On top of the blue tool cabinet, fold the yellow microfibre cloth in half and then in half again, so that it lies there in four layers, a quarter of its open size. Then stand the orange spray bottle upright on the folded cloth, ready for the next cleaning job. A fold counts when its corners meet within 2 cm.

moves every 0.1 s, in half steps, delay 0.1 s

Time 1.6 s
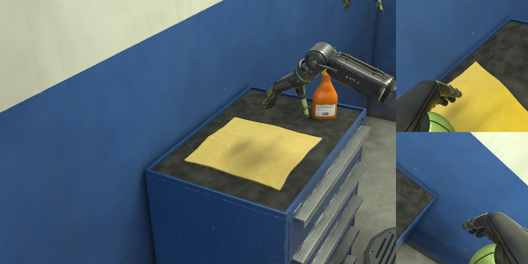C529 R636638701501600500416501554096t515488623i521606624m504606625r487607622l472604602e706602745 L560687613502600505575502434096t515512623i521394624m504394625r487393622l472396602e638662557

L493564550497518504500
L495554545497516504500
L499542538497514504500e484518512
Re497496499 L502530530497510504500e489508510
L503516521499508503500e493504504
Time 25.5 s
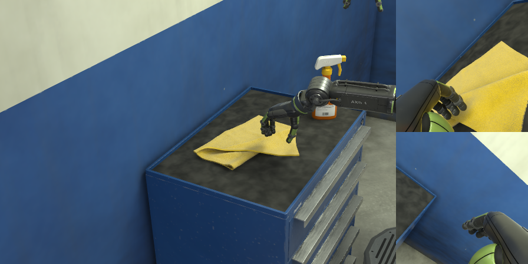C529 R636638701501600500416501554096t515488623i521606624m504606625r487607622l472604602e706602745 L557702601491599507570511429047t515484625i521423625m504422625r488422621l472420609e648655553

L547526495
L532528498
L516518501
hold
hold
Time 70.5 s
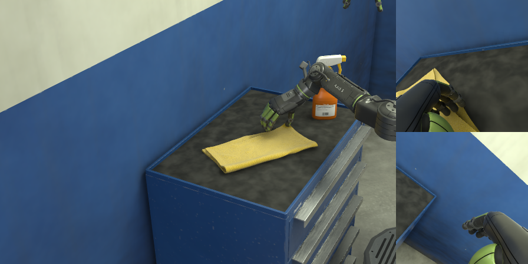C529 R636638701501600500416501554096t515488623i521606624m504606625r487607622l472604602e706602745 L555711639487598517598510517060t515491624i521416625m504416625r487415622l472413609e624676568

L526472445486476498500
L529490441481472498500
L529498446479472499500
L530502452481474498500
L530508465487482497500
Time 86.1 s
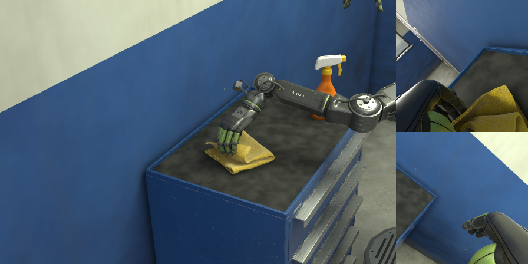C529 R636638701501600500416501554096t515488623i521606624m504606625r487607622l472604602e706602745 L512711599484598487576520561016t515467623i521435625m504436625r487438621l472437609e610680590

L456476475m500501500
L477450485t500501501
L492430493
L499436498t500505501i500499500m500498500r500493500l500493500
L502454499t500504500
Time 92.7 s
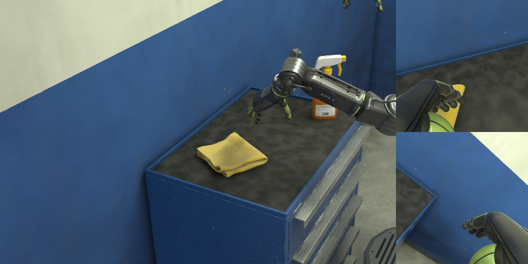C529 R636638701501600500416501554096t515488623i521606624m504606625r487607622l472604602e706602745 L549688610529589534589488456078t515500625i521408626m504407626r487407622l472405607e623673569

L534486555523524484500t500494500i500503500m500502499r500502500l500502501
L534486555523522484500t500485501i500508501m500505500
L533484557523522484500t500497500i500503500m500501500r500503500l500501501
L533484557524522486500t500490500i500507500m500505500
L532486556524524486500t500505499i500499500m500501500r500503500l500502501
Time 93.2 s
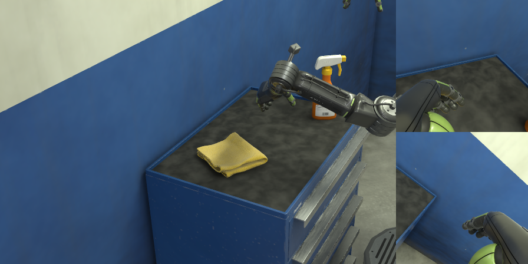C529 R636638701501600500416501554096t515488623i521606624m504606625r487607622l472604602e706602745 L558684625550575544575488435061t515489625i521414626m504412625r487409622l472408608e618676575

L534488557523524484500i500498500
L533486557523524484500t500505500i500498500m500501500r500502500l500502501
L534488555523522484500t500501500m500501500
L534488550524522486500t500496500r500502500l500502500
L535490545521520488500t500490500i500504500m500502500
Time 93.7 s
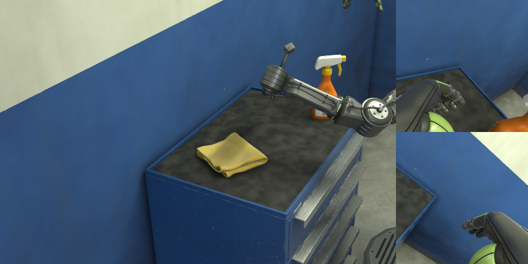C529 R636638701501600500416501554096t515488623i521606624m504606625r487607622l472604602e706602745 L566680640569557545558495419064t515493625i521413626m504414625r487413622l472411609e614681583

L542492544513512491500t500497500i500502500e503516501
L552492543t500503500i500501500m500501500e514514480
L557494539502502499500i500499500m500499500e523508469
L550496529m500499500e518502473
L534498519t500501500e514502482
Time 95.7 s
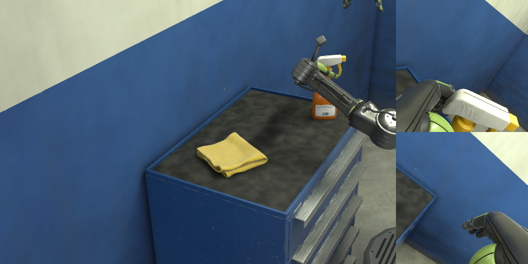C529 R636638701501600500416501554096t515488623i521606624m504606625r487607622l472604602e706602745 L600679662578547541547500412062t515492625i521415626m504415625r487414622l472412609e623685571

Lt500495500i500504500m500505500r500505500l500506500
hold
Li500504500m500505500r500505500l500505500
Lt500496500i500505500m500505500r500505500l500505500
Lt500496500i500505500m500505500r500505500l500505500
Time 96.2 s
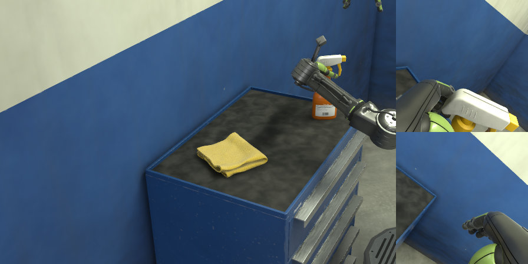C529 R636638701501600500416501554096t515488623i521606624m504606625r487607622l472604602e706602745 L600679662578547541547500412053t515487625i521419626m504420625r487419622l472419609e623685571

Lt500496500i500505500m500505500r500505500l500505500
Lt500496500i500505500m500505500r500505500l500505500
Lt500496500i500506500m500505500r500505500l500505500
Lt500496500i500506500m500505500r500505500l500505500
Lt500495500i500499500m500505500r500505500l500505500
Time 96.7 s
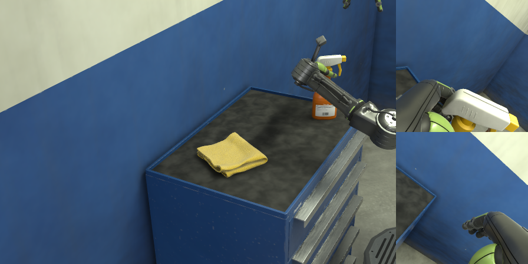C529 R636638701501600500416501554096t515488623i521606624m504606625r487607622l472604602e706602745 L600679662578547541547500412038t515481625i521428626m504428625r487428622l472427609e623685571

Lt500495500i500498500m500505500r500505500l500505500
Lt500495500m500505500r500505500l500505500
Lt500495500m500505500r500505500l500505500
Lt500495500m500505500r500505500l500505500
Lt500493498i500505499m500502499r500502500l501500500
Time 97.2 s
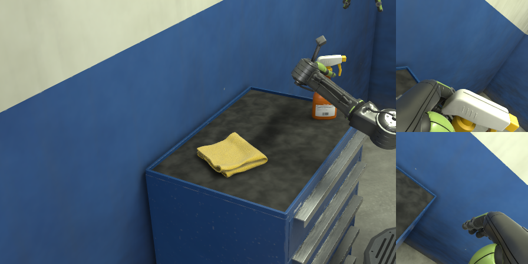C529 R636638701501600500416501554096t515488623i521606624m504606625r487607622l472604602e706602745 L600679662578547541547500412030t515475625i521427626m504434626r487435622l472435609e623685571

Lt502478493i500512497m500505497r501504499
Lt503465486i499519495m500509496l500498500
Lt504462483m501511495r501506498
Lt503462483m501513495r500507498l500501500
Li500512497l500502500
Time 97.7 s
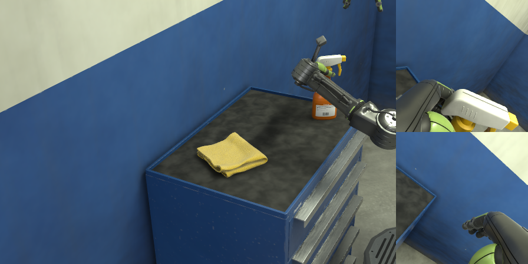C529 R636638701501600500416501554096t515488623i521606624m504606625r487607622l472604602e706602745 L600679662578547541547500412022t516472624i520435624m504435625r488436622l472434609e623685571

hold
hold
hold
L502480499500496500500
L499462498500492500500
L494438492500488500500
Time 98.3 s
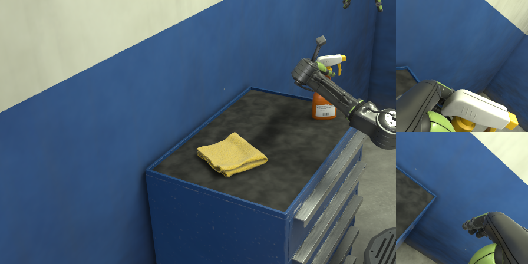C529 R636638701501600500416501554096t515488623i521606624m504606625r487607622l472604602e706602745 L600678662578547542548500412022t516472624i521435624m504436625r487436622l472436609e624684571

L487426486500484500500
L471434472501476502500
L456450459499470503500
L444472450498470501500
L436486447500470500500i500511497r501507498
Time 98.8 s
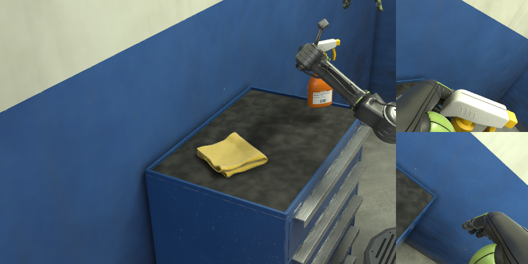C529 R636638701501600500416501554096t515488623i521606624m504606625r487607622l472604602e706602745 L593663657568547555563500422021t516472624i521436624m504436625r487436622l472436609e625678567

L433494446500470500500
L435496445500470500500
L438496446500470500500
L438496446499470503500
L438494446499470503500
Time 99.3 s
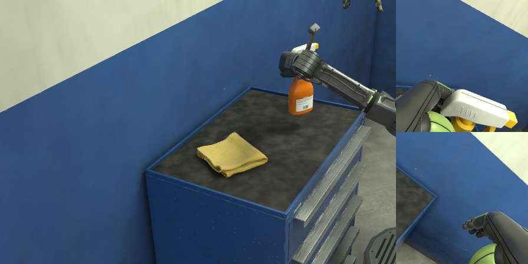C529 R636638701501600500416501554096t515488623i521606624m504606625r487607622l472604602e706602745 L574662643551547572582499443021t516472624i521436624m504436625r487436622l472436609e631671562

L436494447498470501500
L437496449500472500500
L439496448500472500500
L438494446498470501500
L439494448498470501500t501462482i499510497r501507497
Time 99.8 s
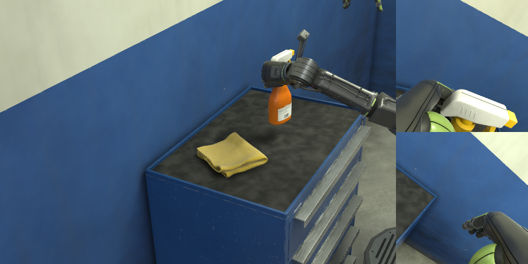C529 R636638701501600500416501554096t515488623i521606624m504606625r487607622l472604602e706602745 L554662628530547583594500467021t516472624i521436624m504436625r487436622l472436609e630671562

L437494449500470500500
L437496449501470502500e481506516
L438496450499470503500
L440494449498470501500
L440494449498470501500
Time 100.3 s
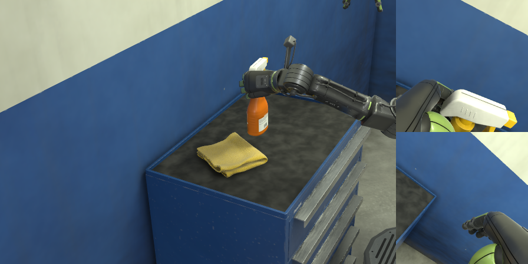C529 R636638701501600500416501554096t515488623i521606624m504606625r487607622l472604602e706602745 L535662614506547588600500494021t516472624i520436624m504436625r487436621l472436609e626674566

L441498453498470501500
L450506462500476500500
L460512468501486502500
L474520479498494501500
L488522488
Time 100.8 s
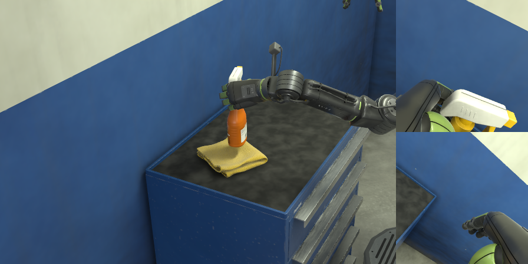C529 R636638701501600500416501554096t515488623i521606624m504606625r487607622l472604602e707602745 L519665602486547587599500516021t516472624i520436624m504436625r487436621l472436609e619674574

L498512496
hold
hold
hold
hold
hold
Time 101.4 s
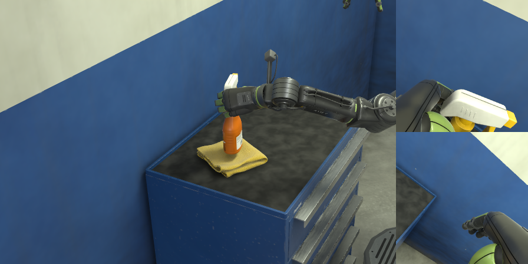C529 R636638701501600500416501554096t515488623i521606624m504606625r487607622l472604602e707602745 L516668601486548587599500517021t515472624i520436624m504436625r487436621l472436609e618674576

L507494501
hold
L507492501
hold
hold
L505498502
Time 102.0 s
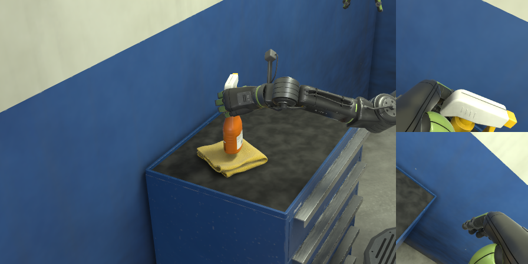C529 R636638701501600500416501554096t515488623i521606624m504606625r487607622l472604602e707602745 L517668601485548587599500517021t515472624i520436624m504436625r487436621l472436609e618674575

L505502502
L504504500
L506506499
L506506499
L507504501t501463483i500509498r502506498
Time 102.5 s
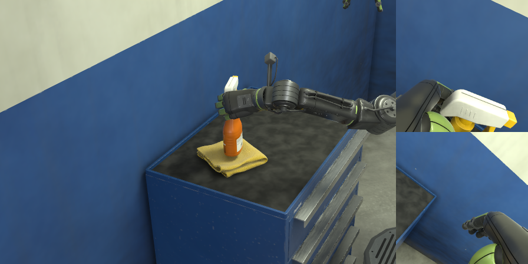C529 R636638701501600500416501554096t515488623i521606624m504606625r487607622l472604602e707602745 L517671601486548587599500517021t515472624i520436624m504436625r487436621l472436609e618675575

L505506502
L505506502
L505506502
L505506502
L506506499
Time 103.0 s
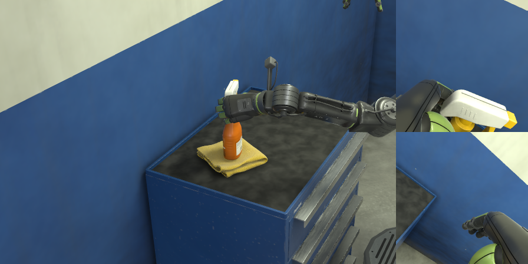C529 R636638701501600500416501554096t515488623i521606624m504606625r487607622l472604602e707602745 L517674601486548587599500517021t515472624i521436624m504436625r488436621l472436609e619676574

L506506499
L505508502
L505510502
L504492500
hold
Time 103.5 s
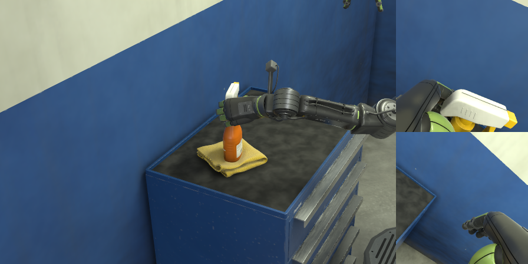C529 R636638701501600500416501554096t515488623i521606624m504606625r487607622l472604602e706602745 L517675600485547587599500517021t515472624i521436624m505436625r488436621l472436609e620678573

hold
hold
hold
hold
hold
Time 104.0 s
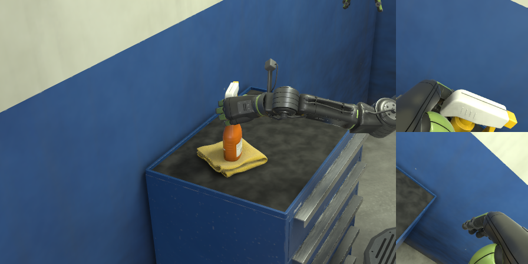C529 R636638701501600500416501554096t515488623i521606624m504606625r487607622l472604602e706602745 L517675600486548587599500517021t515472624i521436624m504436625r488436621l472436609e619677574

L504498503t501471489i500507498m500510496r500505499
Lt500490498i500502500m500504499r500502500
Lt500501500i500499500m500499500r500499500l500499500
Lt500503500i500497500m500497500r500497500l500496500
Lt500504499i500495500m500495500r500494500l500494500
Lt500516499i500481501m500483500r500487500l500484500
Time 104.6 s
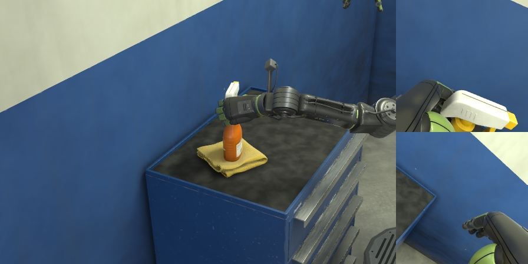C529 R636638701501600500416501554096t515488623i521606624m504606625r487607622l472604602e706602745 L517675601485548587599500517026t515475625i521434624m504434625r488434621l472435609e619677574

Lt500527499i500470500m500476500r500473500l499476500
Lt500522500i500478500m500478500l499477498
Lt500512500m500487500l501487497
Li500499500l501494498
Lr500499500
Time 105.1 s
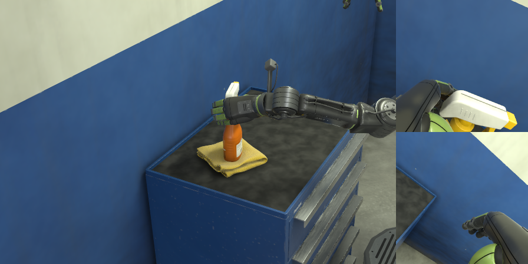C529 R636638701501600500416501554096t515488623i521606624m504606625r487607622l472604602e706602745 L517675601485548587599500517079t515501624i521406625m504407625r488406621l471407608e619677574

hold
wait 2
L505496484501496502500
L508496467501492502500
L508494449500490500500
L513492440500488500500
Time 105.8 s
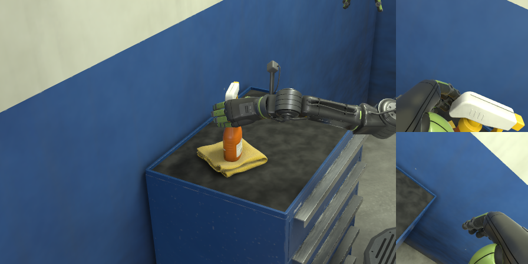C529 R636638701501600500416501554096t515488623i521606624m504606625r487607622l472604602e706602745 L517675596482547586598500520080t515501624i521406625m504406625r488405621l472405607e621677572

L530488443500486500500e547478450
L548482457498486501500e580444423
L558478478498488501500e593406426
L560480495500492500500e581396451
L560486500502492499500e574420468
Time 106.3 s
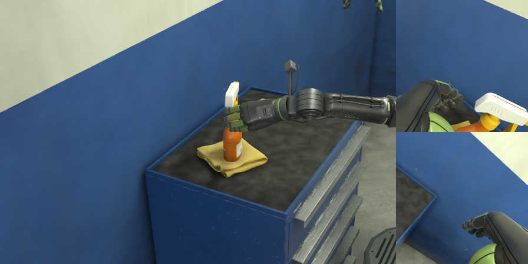C529 R636638700501600500416501554096t515488623i521606624m504606625r487607622l472604602e706602745 L526672584472548583595501532080t515501624i521406625m504406625r488405621l472405607e636664558

L564482498502490499500e574444473
L572480496502488499500e581460474
L567480496500490500500e574472479
R504498500 L553486499500494500500e551488486
L531490500500496500500e530498492
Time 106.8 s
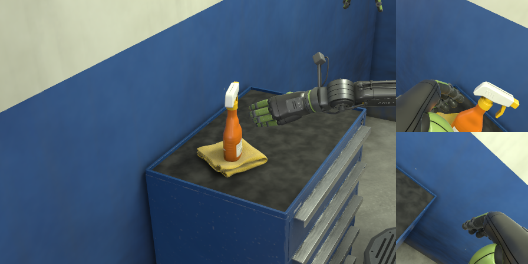C529 R636638701501600500416501554096t515488623i521606624m504606625r487607622l472604602e706603745 L542667583464547580591500541080t515501624i521406625m504406625r488405621l472405607e657648551

Le510502497
hold
hold
L501498502
L503496501
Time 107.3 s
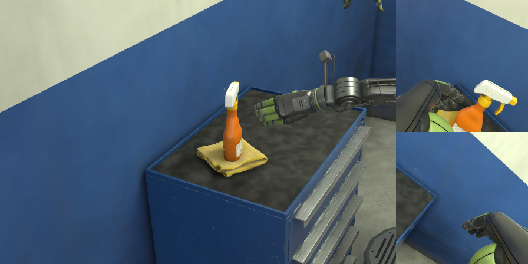C529 R636638701501600500416501554096t515488623i521606624m504606625r487607622l472604602e706603745 L544667583463547580591500542080t515501624i521406625m504406625r488405621l472405607e661647550

hold
L501496502
hold
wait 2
L501496502
hold
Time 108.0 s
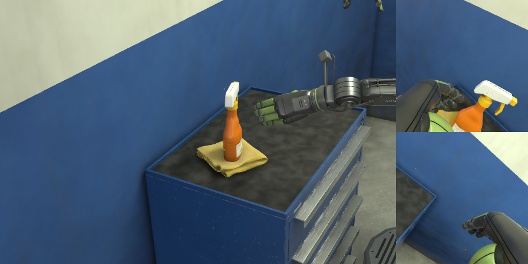C529 R636638701501600500416501554096t515488623i521606624m504606625r487607622l472604602e706603745 L544667583463547580591500542080t515501624i521406625m504406625r488405621l472405607e661647550

hold
hold
hold
hold
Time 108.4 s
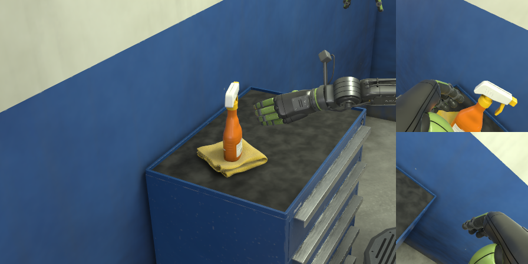C529 R636638701501600500416501554096t515488623i521606624m504606625r487607622l472604602e706603745 L544667583463547580591500542080t515501624i521406625m504406625r488405621l472405607e661647550

hold
hold
hold
hold
hold
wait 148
done
